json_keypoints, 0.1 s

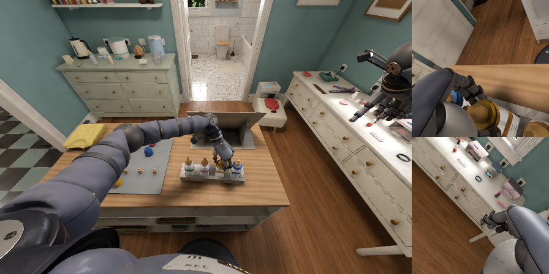R 604 -453 405, 0 0 -100, 43 -90 0, 96, tips 15 -12 123, 21 106 124, 4 106 125, -13 107 122, -28 104 102. L 489 15 121, -1 0 -100, 59 81 -1, 40, tips 22 -18 125, 23 -73 126, 5 -72 126, -10 -43 56, -22 -42 51. Base. Camera 128 16 706, 66 14 -74, 20 -98 0
{"right": {"points": [604.3, -452.6, 524.9, 579.1, -400.7, 404.7, 628.5, -505.6, 405.0], "thumb": [15.0, -12.0, 123.1], "index": [21.1, 105.7, 124.2], "middle": [4.0, 106.2, 125.3], "ring": [-12.5, 106.7, 121.6], "little": [-28.2, 104.4, 102.2]}, "left": {"points": [490.7, 15.7, 240.9, 506.8, 39.6, 120.6, 471.7, -9.0, 121.2], "thumb": [21.6, -18.0, 124.6], "index": [22.9, -73.4, 125.6], "middle": [5.3, -72.3, 125.7], "ring": [-10.0, -43.0, 55.9], "little": [-21.8, -41.6, 51.2]}, "base": [0.0, 0.0, 0.000]}

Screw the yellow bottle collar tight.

{"right": {"points": [604.3, -452.2, 525.0, 579.2, -400.3, 404.8, 628.6, -505.2, 405.2], "thumb": [14.9, -11.9, 123.1]}, "left": {"points": [490.7, 15.7, 241.7, 507.9, 40.6, 121.5, 470.8, -9.6, 122.0], "thumb": [21.6, -16.0, 124.6], "index": [22.9, -75.4, 125.6], "middle": [5.3, -74.3, 125.7], "ring": [-10.2, -43.3, 55.7], "little": [-21.4, -41.6, 51.1]}, "base": [0.0, 0.1, 0.000]}
